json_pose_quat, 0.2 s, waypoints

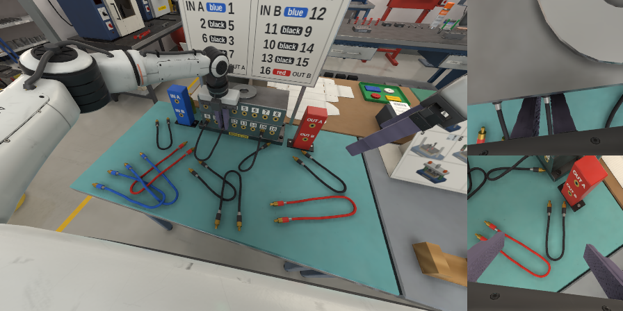R 445 -253 1107, 26 23 -94, 67 -75 0, 128. L 627 141 925, 16 -1 -99, -11 -99 0, 15. Base. Head 10 52. Camera 143 13 1356, 61 11 -79, 17 -98 0
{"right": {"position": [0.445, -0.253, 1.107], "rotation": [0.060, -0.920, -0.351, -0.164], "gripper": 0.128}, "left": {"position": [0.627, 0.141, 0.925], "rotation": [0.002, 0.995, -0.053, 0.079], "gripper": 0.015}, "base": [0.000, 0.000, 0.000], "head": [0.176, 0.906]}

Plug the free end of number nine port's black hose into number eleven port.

{"right": {"position": [0.446, -0.253, 1.106], "rotation": [0.061, -0.920, -0.351, -0.163]}, "left": {"position": [0.625, 0.141, 0.926], "rotation": [0.003, 0.995, -0.053, 0.089], "gripper": 0.000}, "head": [0.175, 0.905]}
